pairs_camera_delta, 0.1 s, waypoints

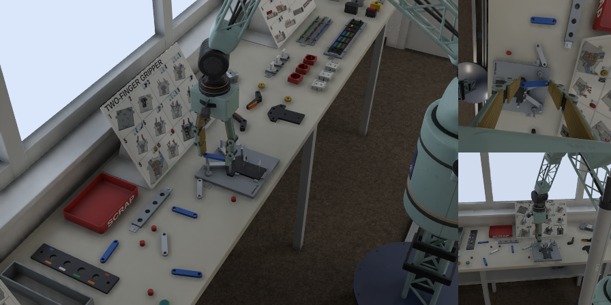R -41 0 1870, 0 76 65, -89 -30 35, 81. Base. Camera 2105, 0 -76 -65

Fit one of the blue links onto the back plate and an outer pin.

position x=+10 y=+8 z=-9 rotation rx=-0.1 ry=-13.6 rz=-11.6 grip=-9 | base forward=+0 left=+0 turn_left=+0.0
